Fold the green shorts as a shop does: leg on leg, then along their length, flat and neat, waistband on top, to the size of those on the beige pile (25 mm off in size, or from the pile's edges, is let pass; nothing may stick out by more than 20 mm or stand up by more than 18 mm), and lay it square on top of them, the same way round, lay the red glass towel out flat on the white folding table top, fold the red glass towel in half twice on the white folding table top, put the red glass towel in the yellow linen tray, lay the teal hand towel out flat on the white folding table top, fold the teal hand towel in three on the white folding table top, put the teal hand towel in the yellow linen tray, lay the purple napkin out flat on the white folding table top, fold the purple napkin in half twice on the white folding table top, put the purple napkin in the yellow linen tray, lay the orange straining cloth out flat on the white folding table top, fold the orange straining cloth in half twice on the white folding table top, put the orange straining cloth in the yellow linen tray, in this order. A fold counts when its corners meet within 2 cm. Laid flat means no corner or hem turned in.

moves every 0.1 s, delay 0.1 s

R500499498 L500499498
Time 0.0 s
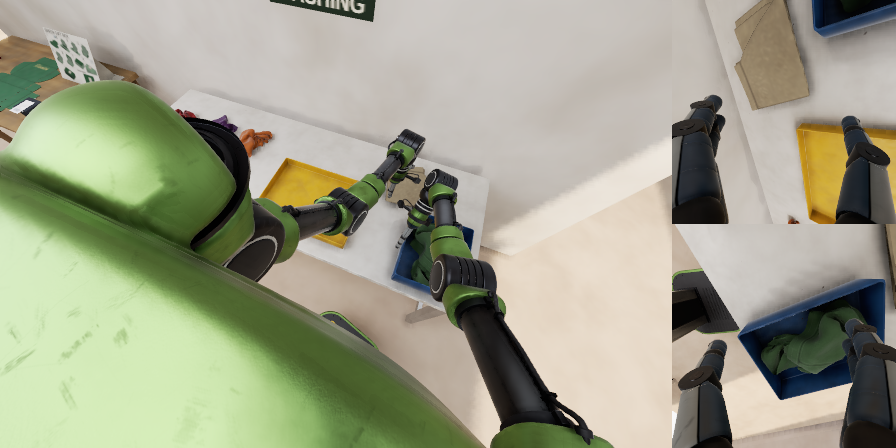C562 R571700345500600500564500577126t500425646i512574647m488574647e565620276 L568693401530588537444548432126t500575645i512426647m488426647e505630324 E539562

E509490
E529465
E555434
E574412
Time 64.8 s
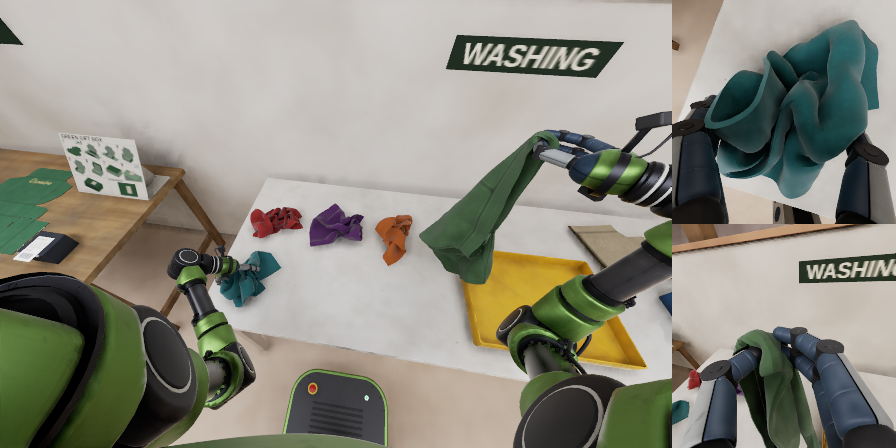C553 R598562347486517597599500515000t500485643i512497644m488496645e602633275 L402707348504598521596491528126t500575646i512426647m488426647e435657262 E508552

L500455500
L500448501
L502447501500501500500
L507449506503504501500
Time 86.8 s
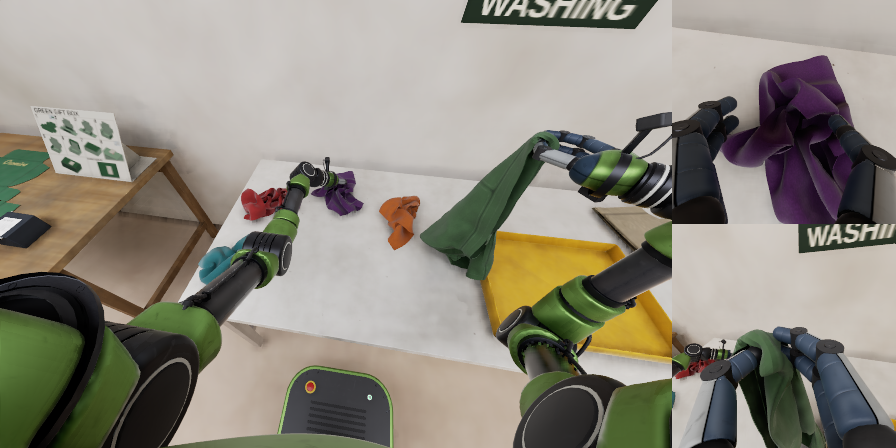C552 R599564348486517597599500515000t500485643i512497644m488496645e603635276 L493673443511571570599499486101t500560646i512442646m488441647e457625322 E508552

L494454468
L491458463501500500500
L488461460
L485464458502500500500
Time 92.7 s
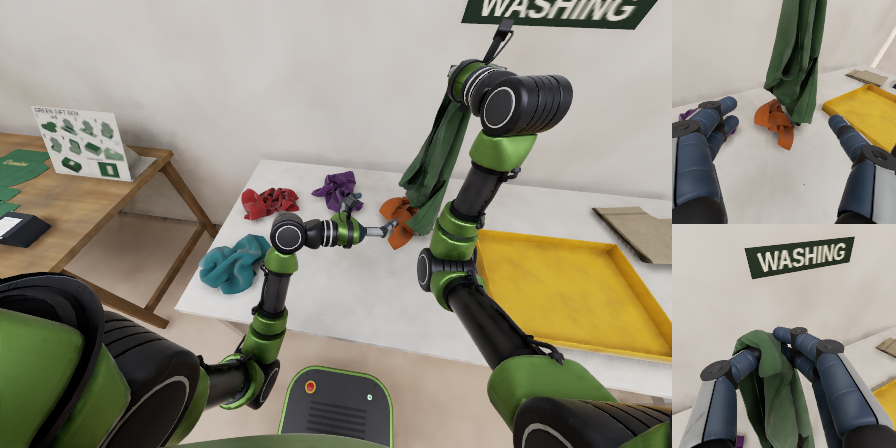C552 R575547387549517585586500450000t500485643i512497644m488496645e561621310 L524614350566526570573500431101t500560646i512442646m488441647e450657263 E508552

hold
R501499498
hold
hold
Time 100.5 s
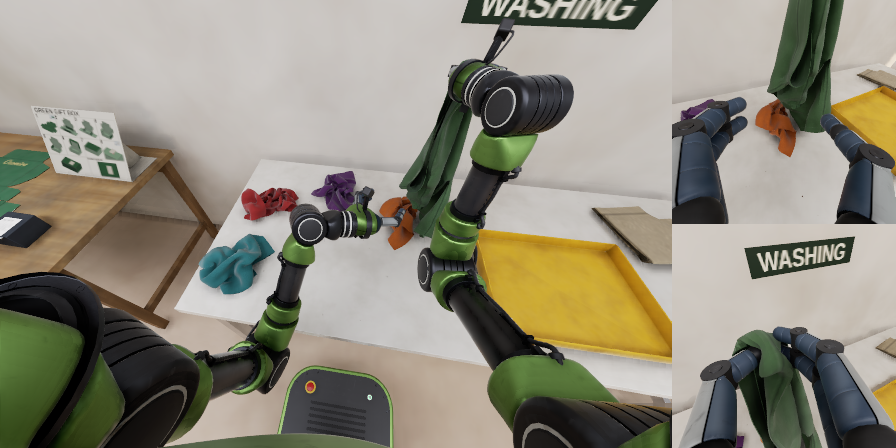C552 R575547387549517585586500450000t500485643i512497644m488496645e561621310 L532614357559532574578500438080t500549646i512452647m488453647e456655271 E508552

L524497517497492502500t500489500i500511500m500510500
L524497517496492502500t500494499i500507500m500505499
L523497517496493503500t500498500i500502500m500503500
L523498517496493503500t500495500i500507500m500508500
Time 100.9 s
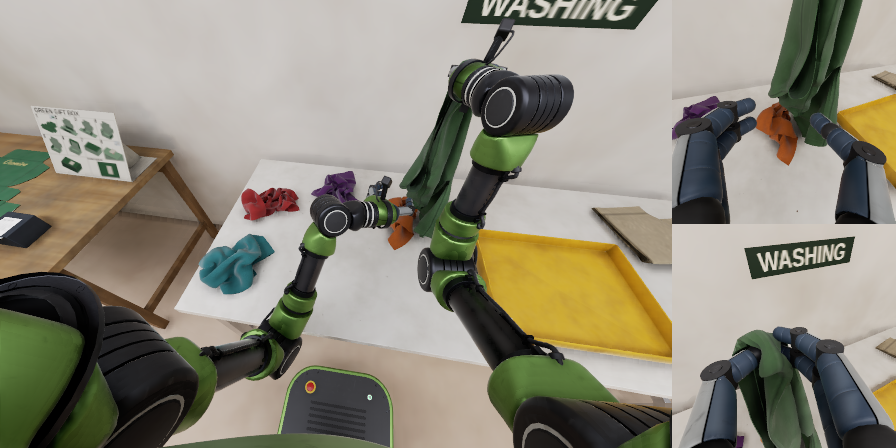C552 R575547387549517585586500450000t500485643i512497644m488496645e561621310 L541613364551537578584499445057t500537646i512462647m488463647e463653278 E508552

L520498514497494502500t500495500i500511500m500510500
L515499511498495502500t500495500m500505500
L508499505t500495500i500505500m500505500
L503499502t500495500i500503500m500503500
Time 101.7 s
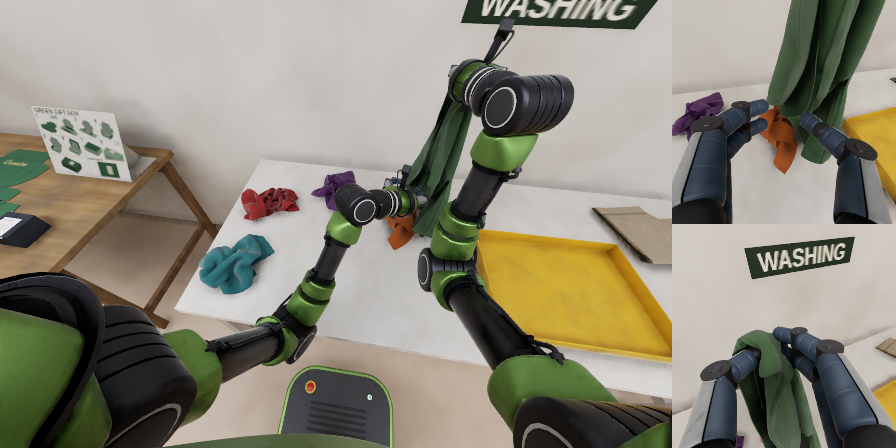C552 R575549386549517585587501450000t500485643i512497644m488496645e561623309 L549615369543542580588500453030t500524644i512477646m488477646e471650282 E508552

Lt500508503
Li500495501
hold
hold
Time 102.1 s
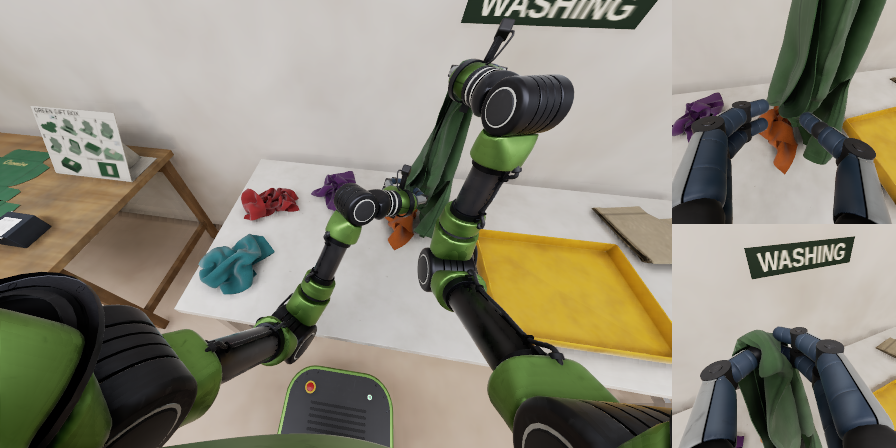C552 R575549386549517585587501450000t500485643i512497644m488496645e561623309 L549615369543542580588500453035t500527646i512475647m488474647e471650282 E508552

L499501502
L500502505
L500504509
L500505512
L500507514
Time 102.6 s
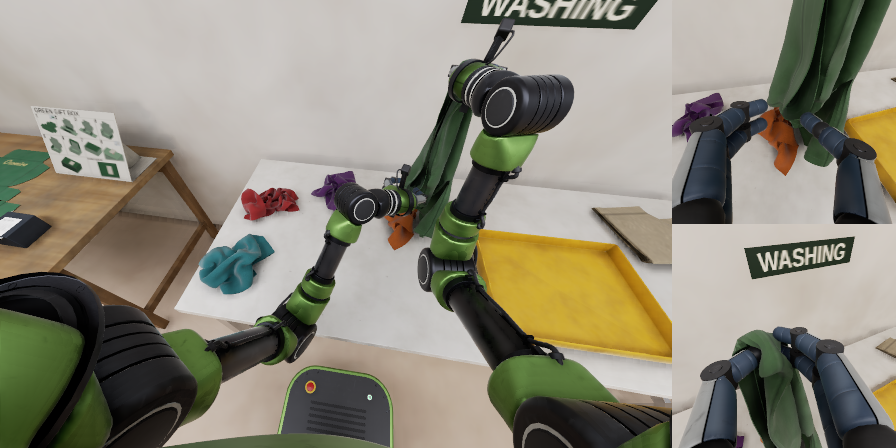C552 R575547387549517585586501450000t500485643i512497644m488496645e561621310 L549614372543542580588500452036t500527646i512474647m488474647e471648284 E508552

L501507514
L501507514
L501507514
L501507514
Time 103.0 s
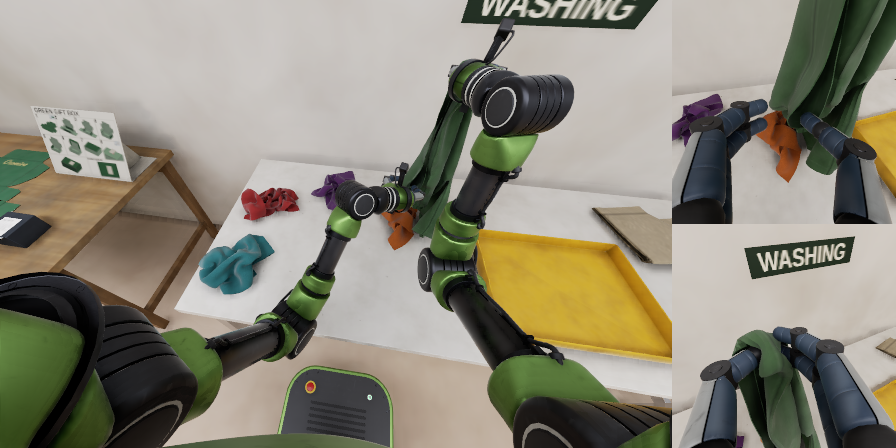C552 R575549386549517585587500450000t500485643i512497644m488496645e561623309 L549618376543542580588500453036t500527646i512474647m488474647e471649285 E508552

L501507513
L501506511
L500504508
L500502504
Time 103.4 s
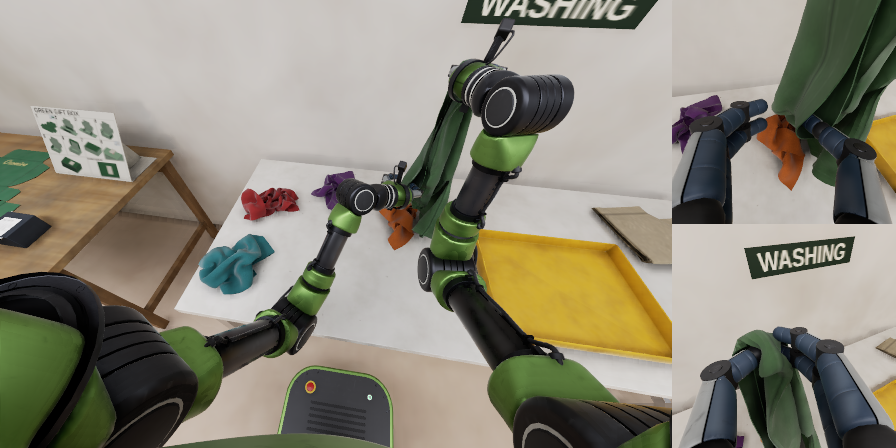C552 R575549386549517585587501450000t500485643i512497644m488496645e561623309 L550621381543542580588500453036t500527646i512474647m488474647e471648287 E508552

hold
hold
hold
hold
L499499499
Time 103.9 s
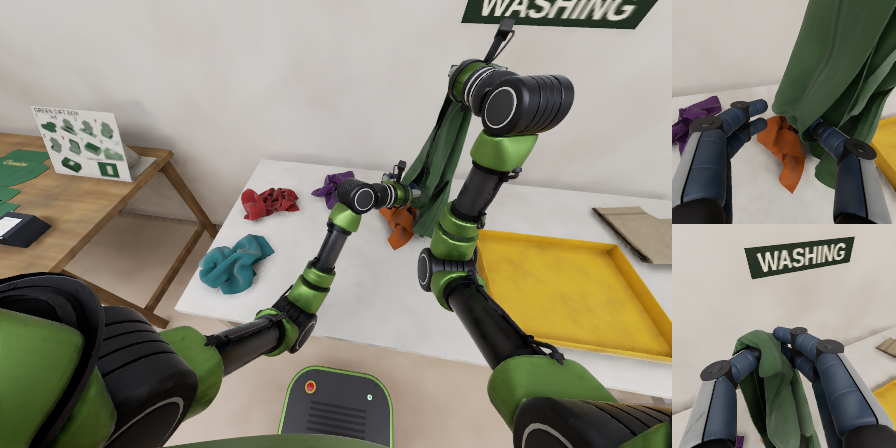C552 R575549386549517585587501450000t500485643i512497644m488496645e561623309 L550622382543542580588500453036t500527646i512474647m488474647e471648287 E508552

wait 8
Lt500495500i500505500m500505500
hold
Lt500495500i500505500m500505500
Lt500495500i500505500m500505500
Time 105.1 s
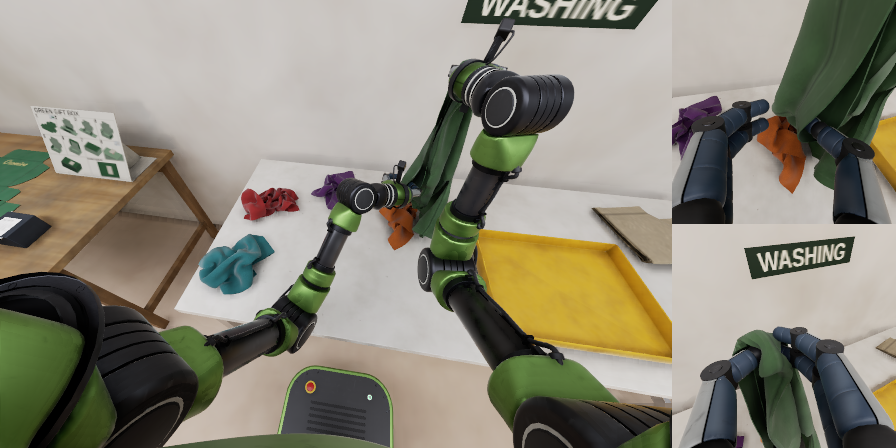C552 R575549386549517585587501450000t500485643i512497644m488496645e561623309 L550622382543542580588500453030t500524646i512477647m488477647e471648287 E508552

Lt500495500i500505500m500505500
Lt500495500i500505500m500505500
Lt500495500i500505500m500505500
Lt500495500i500505500m500505500
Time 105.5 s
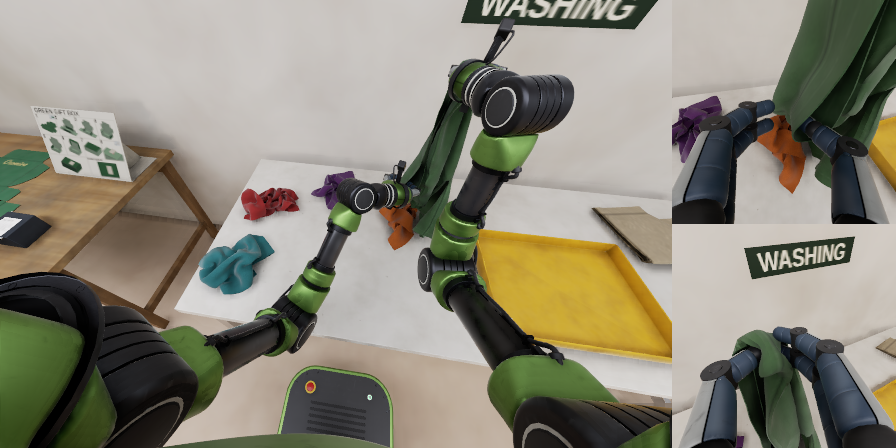C552 R575549386549517585587501450000t500485643i512497644m488496645e561623309 L550622382543542580588500453019t500518646i512482647m488482647e471648287 E508552

Lt500495500i500505500m500505500
Lt500495500i500505500m500505500
Lt500495500i500505500m500506500
Lt500495500i500505500m500506500
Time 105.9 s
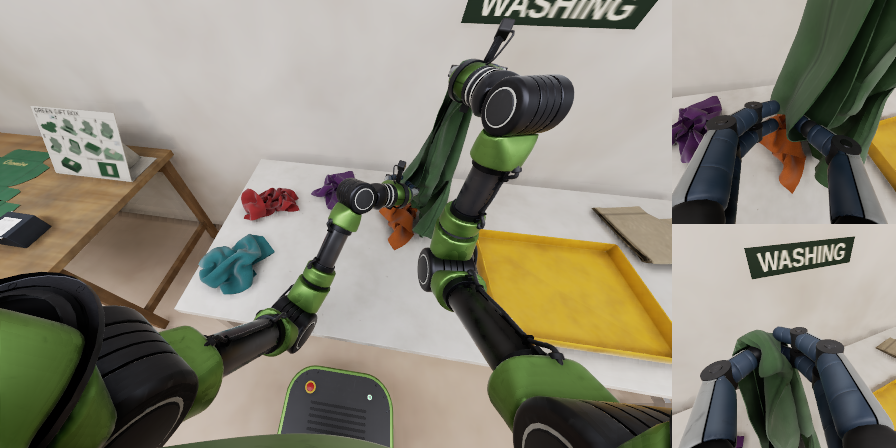C552 R575549386549517585587501450000t500485643i512497644m488496645e561623309 L550622382543542580588500453008t500513646i512488647m488488647e471648287 E508552

Lt500495500i500505500m500506500
Lt500495500i500505500m500506500
Lt500495500i500505500m500506500
Lt500494499i500506499m500507499
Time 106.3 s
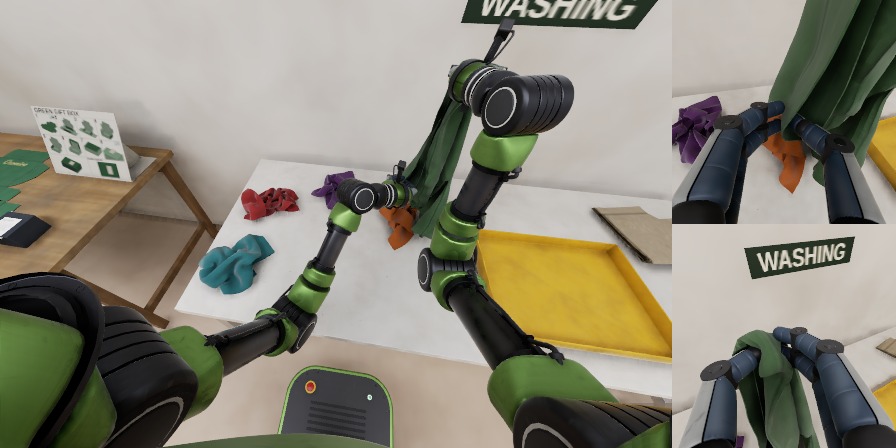C552 R575549386549517585587501450000t500485643i512497644m488496645e561623309 L550622382543542580588500453000t500508646i512493647m488493647e471648287 E508552

Lt500497499i500507499
Lt500487494i500510496m500512495
Lt500475486i500519490m500521489
Lt500466477i500527484m500528483
hold
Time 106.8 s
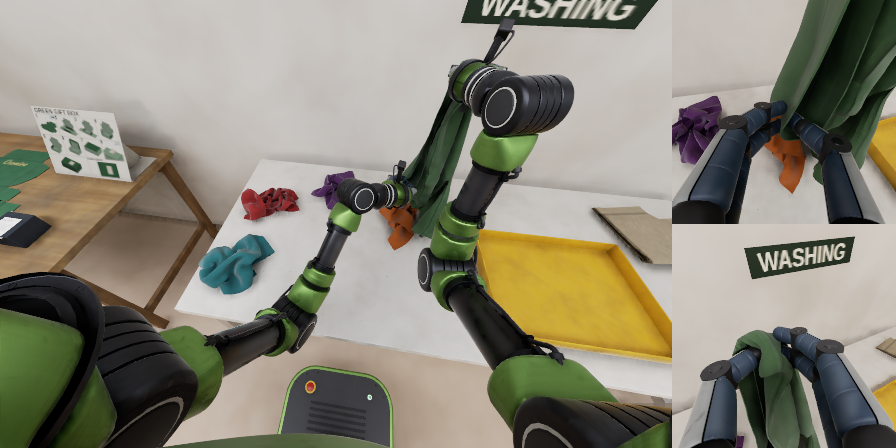C552 R575549386549517585587500450000t500485643i512497644m488496645e561623309 L550622382543542580588500453000t500506646i512495647m488496648e471648287 E508552

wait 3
R499498498 L499498499
R499494498e499495500 L499494499e500495501
R499488498e499490500 L499489499e500489501
R499481499e499483500 L499482499e500482501
R499476498e499477501 L499476498e500477501
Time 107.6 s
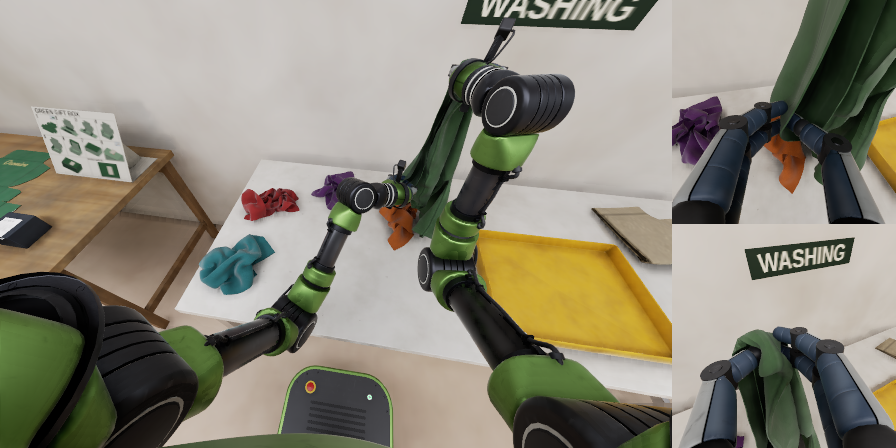C552 R575548386549517585587500450000t500485643i512497644m488496645e561622309 L550621382543542580588500453000t500506646i512495647m488497647e471647287 E508552

R499470498e500472502 L499470498e501474503
R499468498e500470503 L500468499e502472503
R499468499e500470503 L500469499e502472503
R499471499e500472502 L499472499e501473502
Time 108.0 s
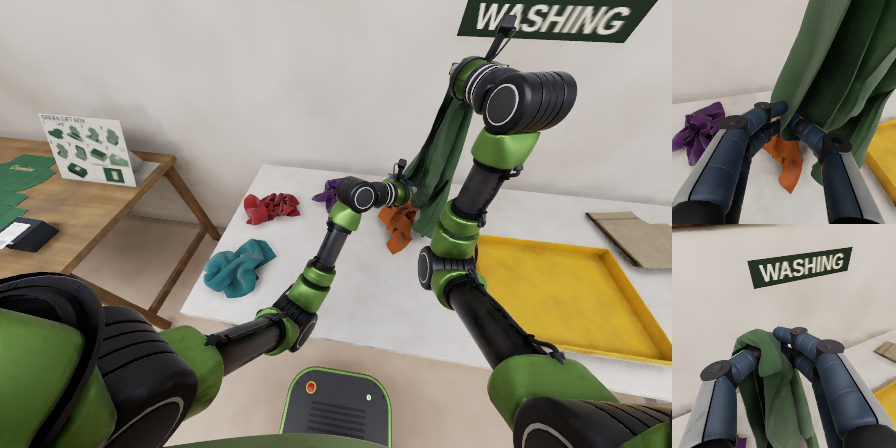C552 R575547386549517586587500450000t500485643i512497644m488496645e561621311 L550620383542542580588500453000t500506646i512495647m488497647e472647288 E508552

R499474499e499475500 L499475499e500475501
R499474498e499475500 L499475499e500475501
R499475498e499476499 L499475499e500475501
R499473498e499475500 L499474498e500474501
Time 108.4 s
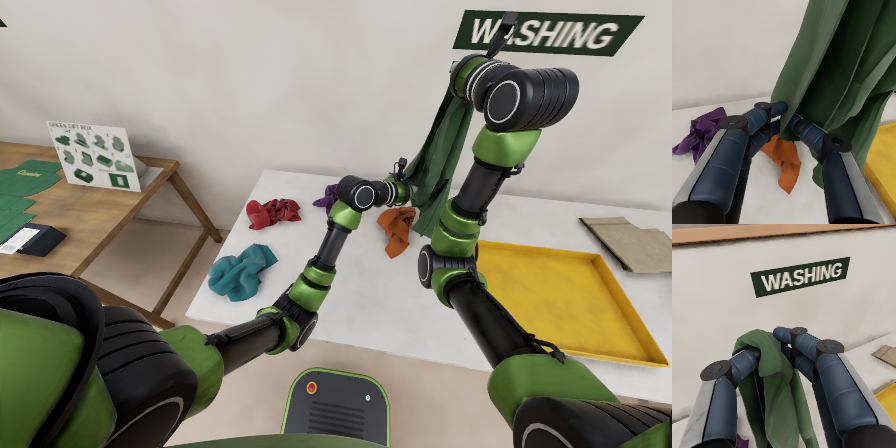C552 R574544387549517585587500450000t500485643i512497644m488496645e560618312 L550617384543542580588500453000t500506646i512495647m488497647e471645289 E508552

R499474498e499476499 L499475498e500474501
R499473498e499475500 L499474498e500474501
R499473498e499475500 L499474499e500474501
R499473499e499474500 L499473499e500474501
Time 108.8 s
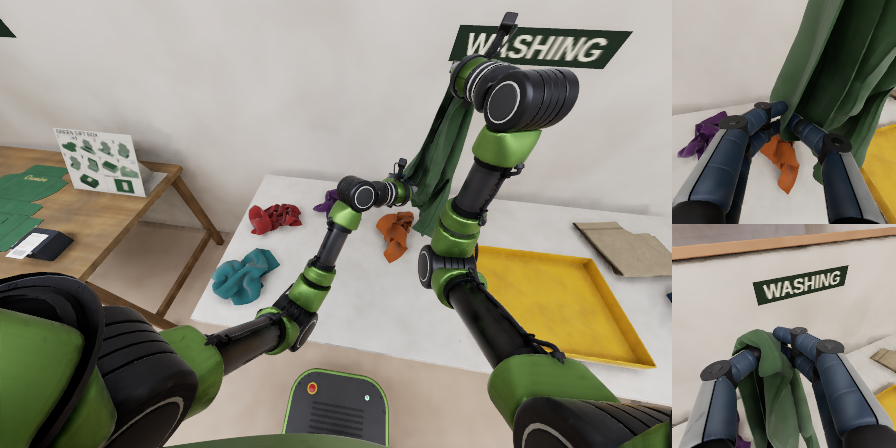C552 R574543387550517585586500450000t500485643i512497644m488496645e560617312 L549616384543542580588500452000t500506646i512495647m488497647e471643290 E508552

R499474499e499475500 L499474499e500474501
R499475499e499476499 L499475499e500474501
R499474498e499475500 L499474499e500474501
R499473498e499474500 L499474499e500474501
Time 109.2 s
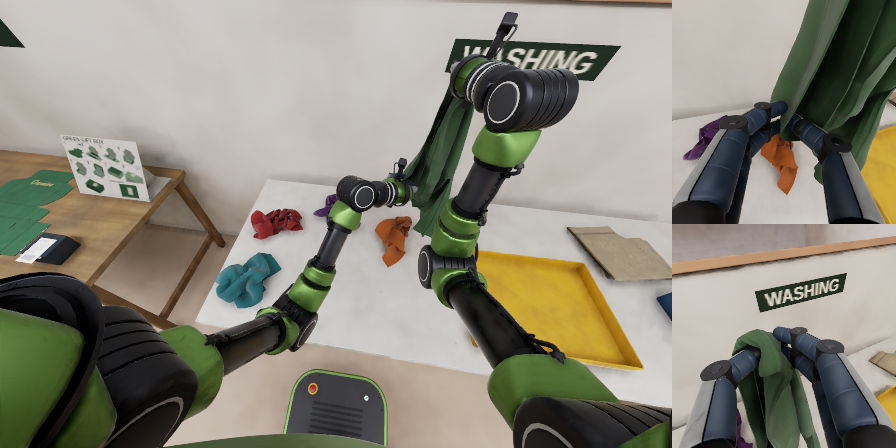C552 R575543389549517586587500451000t500485643i512497644m488496645e562617313 L550616386542542580588500453000t500506646i512495647m488497647e473644291 E508552

R499473498e499474500 L499474498e500474501
R499475498e499476499 L499476498e500474500
R499479498e499479496 L499480498e499475499
R499485498e499485496 L500485499e499481499
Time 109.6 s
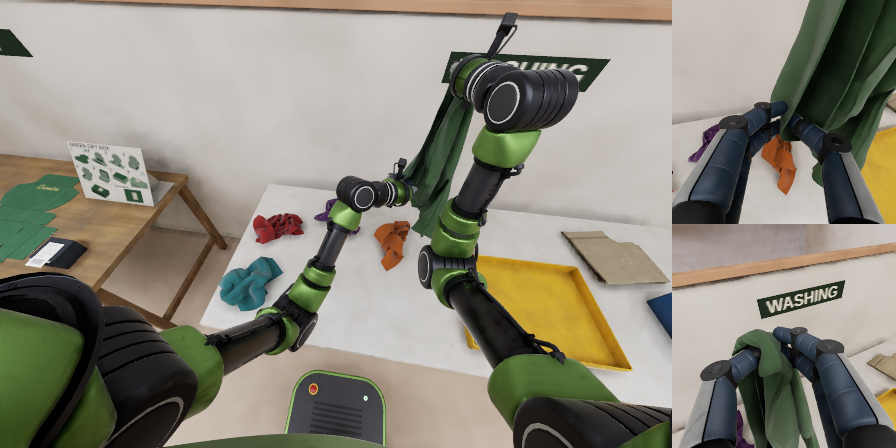C553 R573545387549517585586500450000t500485643i512497644m488496645e559619311 L548618383543542580588500452000t500506646i512495647m488497647e469646289 E508552

R499491498
hold
R499498499
L499498499
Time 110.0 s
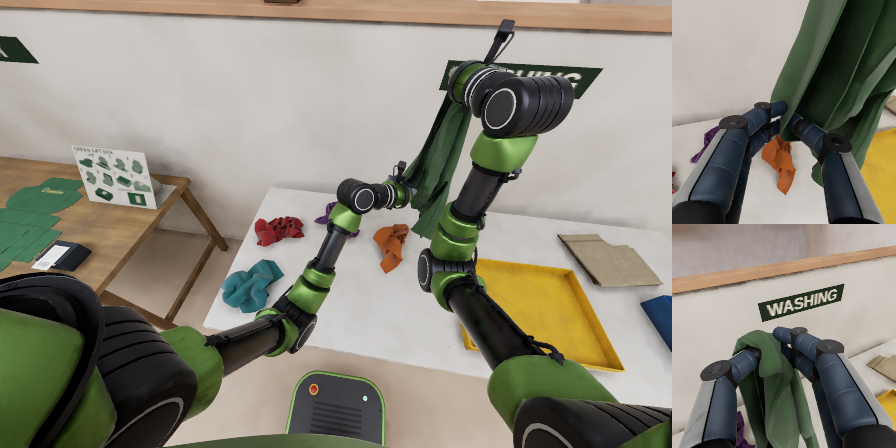C552 R572546386549517585587501450000t500485643i512497644m488496645e558620309 L547619383543542580588500453000t500506646i512495647m488497647e468645287 E508552

hold
hold
hold
hold
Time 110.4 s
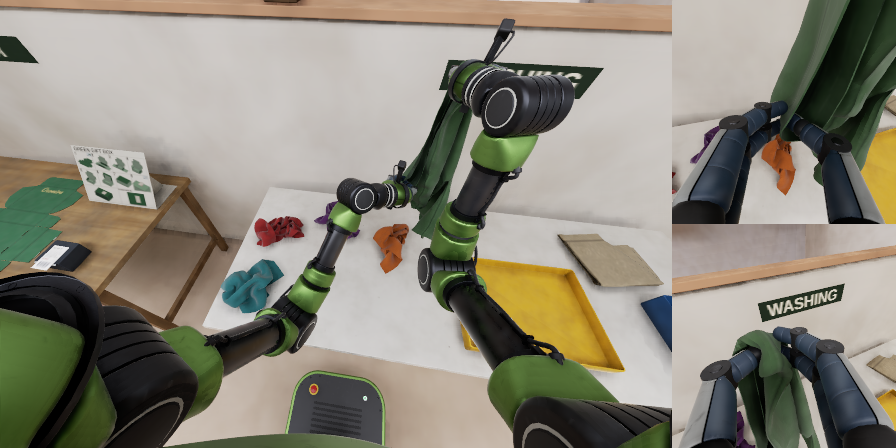C552 R572546386549517585587500450000t500485643i512497644m488496645e558620309 L547619382543542580588500453000t500506646i512495647m488497647e468645287 E508552

hold
hold
R498500498499500500500 L494497498
R497501496 L488495497500499500500
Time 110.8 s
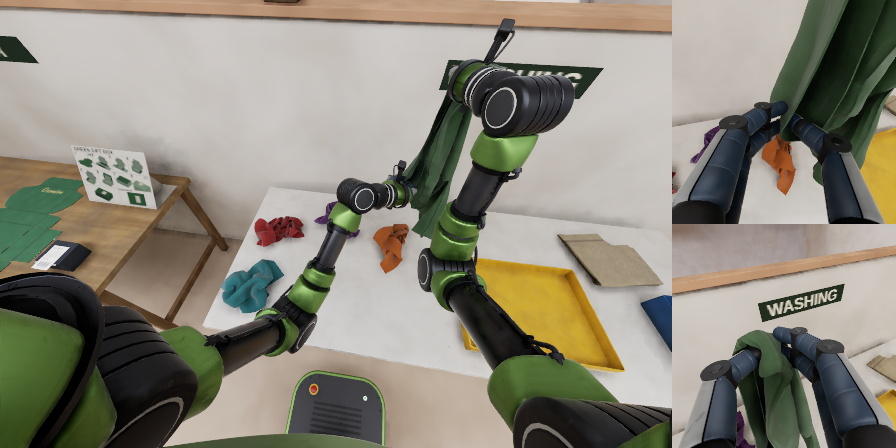C552 R572546386549517585587500450000t500485643i512497644m488496645e558620309 L547619382543542580588500453000t500506646i512495647m488497647e468645287 E508552

R495503494497499501500 L479492495500498500500
R494504493496498502500 L473489494500497500500
R494506492496498502500 L469487494500496500500i500525485
R494507492496498502500 L469486494500496500500
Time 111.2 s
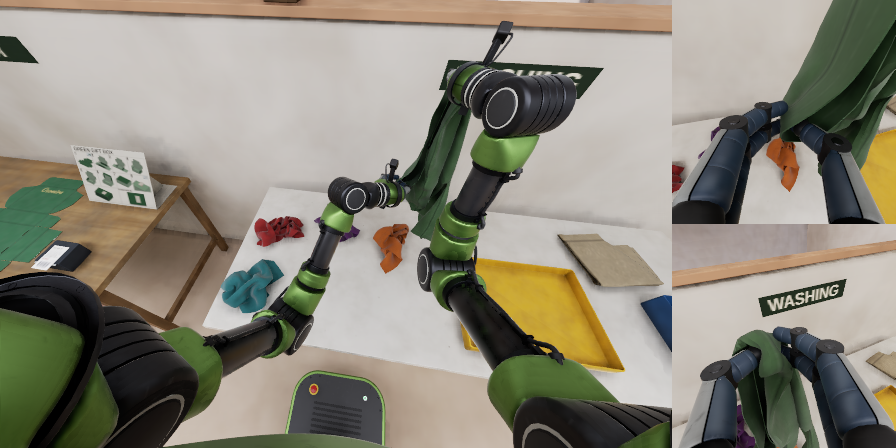C552 R570547384548521585587500451000t500485643i512497644m488496645e557619309 L540616381541542581589500455000t500506646i512496647m488497647e466646286 E508552

R494509492495498503500 L469485495500496500500
R494510492495497503500 L471484495500496500500
R495511492495497503500 L471483495500496500500
R495512492495497503500 L472481494500496500500
